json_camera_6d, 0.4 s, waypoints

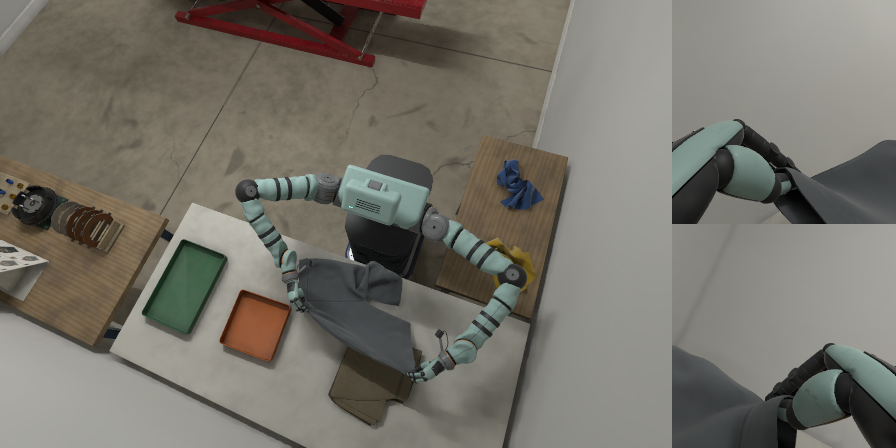R -113 315 1408, 50 81 31, -22 46 -86, 0, tips 13 35 104, 18 41 105, 3 38 105. L 252 509 1287, -70 39 60, 47 -38 80, 0, tips 14 -38 104, 18 -43 105, 3 -35 104. Base. Camera 1580, -10 -36 -93
{"right": {"position": [-0.113, 0.315, 1.408], "rotation": [0.835, -0.364, -0.413, -0.222, 0.465, -0.857], "gripper": 0.000, "thumb": [0.013, 0.035, 0.104], "index": [0.018, 0.041, 0.105], "middle": [0.003, 0.038, 0.105]}, "left": {"position": [0.252, 0.509, 1.287], "rotation": [-0.540, -0.838, -0.082, 0.470, -0.381, 0.796], "gripper": 0.000, "thumb": [0.014, -0.038, 0.104], "index": [0.018, -0.043, 0.105], "middle": [0.003, -0.035, 0.104]}, "base": [0.000, 0.000, 0.000]}

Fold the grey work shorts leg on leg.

{"right": {"position": [-0.097, 0.340, 1.401], "rotation": [0.837, -0.383, -0.390, -0.205, 0.442, -0.873], "gripper": 0.000, "thumb": [0.017, 0.068, 0.084], "index": [0.015, 0.019, 0.091], "middle": [0.005, 0.026, 0.097]}, "left": {"position": [0.264, 0.537, 1.281], "rotation": [-0.518, -0.853, -0.060, 0.474, -0.345, 0.810], "gripper": 0.000, "thumb": [0.018, -0.068, 0.084], "index": [0.015, -0.020, 0.092], "middle": [0.005, -0.027, 0.098]}, "base": [0.000, 0.000, 0.000]}
